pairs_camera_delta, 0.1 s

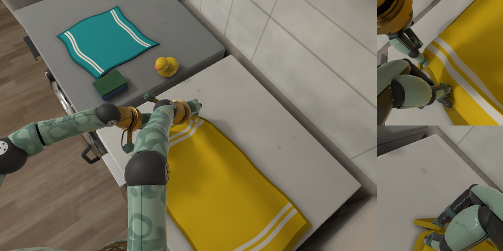R -1 -28 788, -10 37 92, 82 -50 29, 1, tips 13 22 104, 15 34 102, 5 38 53. L -95 30 756, 4 54 84, -81 51 -29, 0, tips 25 -53 99, 15 -36 102, 5 -38 53. Camera 710, 6 -44 -90

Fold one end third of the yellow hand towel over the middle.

R: position x=+1 y=+1 z=+1 rotation rx=+0.0 ry=+0.0 rz=-0.1 grip=-1 thumb thumb_x=+5 thumb_y=+35 thumb_z=-16 index index_x=+7 index_y=-28 index_z=-22 middle middle_x=+0 middle_y=+0 middle_z=+0 | L: position x=-1 y=-2 z=-2 thumb thumb_x=-5 thumb_y=-22 thumb_z=-15 index index_x=+6 index_y=+26 index_z=-20 middle middle_x=+0 middle_y=+0 middle_z=+0
